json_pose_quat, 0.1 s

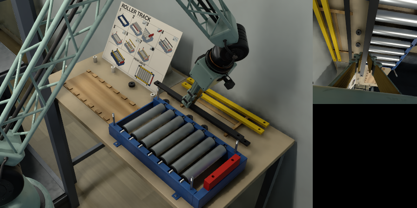R 724 -58 163, 1 42 -91, -100 1 -1, 21. Camera -42 -694 990, 52 55 -65, 73 -68 0
{"arm": {"position": [0.724, -0.058, 0.163], "rotation": [0.156, -0.689, 0.692, 0.150], "gripper": 0.021}}

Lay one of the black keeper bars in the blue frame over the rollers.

{"arm": {"position": [0.723, -0.058, 0.156], "rotation": [0.151, -0.690, 0.691, 0.154], "gripper": 0.011}}
